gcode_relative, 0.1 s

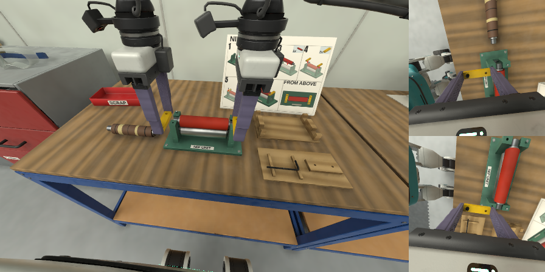R 415 -50 153, -1 0 -100, 100 -1 -1, 74. L 419 142 153, -1 0 -100, 100 -1 -1, 74. Base. Head 6 46. Camera 150 8 375, 70 7 -72, 10 -100 0

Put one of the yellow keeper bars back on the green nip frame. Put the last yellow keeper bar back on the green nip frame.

T1 G91 G1 X20.3 Y-0.3 Z-0.1 A0.0 B0.0 C0.0 S59.9
T2 G91 G1 X20.1 Y-0.8 Z0.7 A0.0 B0.0 C0.0 S60.5
